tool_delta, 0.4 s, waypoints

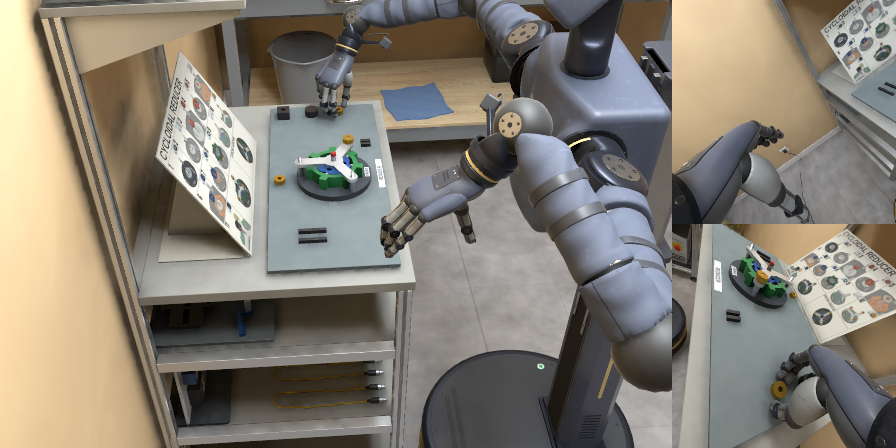R -16 1018 1670, 0 100 0, -60 0 -80, 33, tips 15 23 124, 23 71 126, 6 71 125, -10 40 66, -22 39 59. L 120 717 814, 0 100 0, 100 0 3, 96, tips 15 12 123, 21 -106 124, 4 -106 125, -13 -107 122, -28 -104 102. Base. Camera 1053, -1 65 76, 100 2 0

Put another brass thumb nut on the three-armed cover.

R501500504500500500501t500500500m500501500r500500500l500500500 L500500500 B500500500
